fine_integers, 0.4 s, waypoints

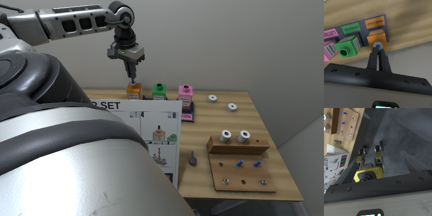R 276 -170 404, 0 0 -100, 0 -100 0, 110. L 297 516 183, 0 1 -100, -34 94 1, 7. Base. Head 52 49. Camera 89 61 535, 41 52 -75, 78 -62 0
27648,-16967,40390,31393,-36,46,11000,29651,51562,18304,-5504,30929,108,683,0,0,0,8995,8497

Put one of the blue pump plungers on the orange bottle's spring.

27712,-16945,40365,31493,33,-32,11000,29667,51562,17632,-5351,30970,2,0,-117,0,0,8976,8488
